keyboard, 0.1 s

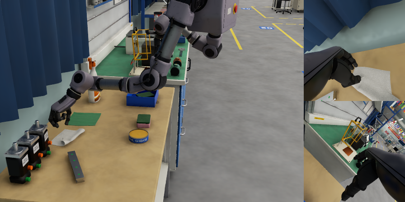R 45 503 2009, 5 100 7, -8 -7 99, 96, tips 15 -12 123, 26 105 124, 5 106 125, -16 106 122, -40 102 103. L -396 672 1348, 0 100 -1, 90 0 44, 27, tips 15 -26 124, 22 -67 125, 5 -68 125, -11 -40 66, -27 -38 60. Base. Camera 750, 1 38 92, 100 -1 0

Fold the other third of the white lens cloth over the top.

L> f1 w7 e4
